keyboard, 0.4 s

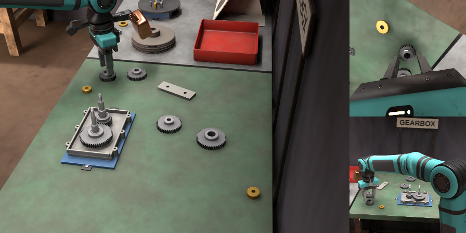R -213 683 1113, 0 100 0, -45 0 89, 46. Camera 1563, -1 62 79, 100 1 0

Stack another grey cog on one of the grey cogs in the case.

> f7
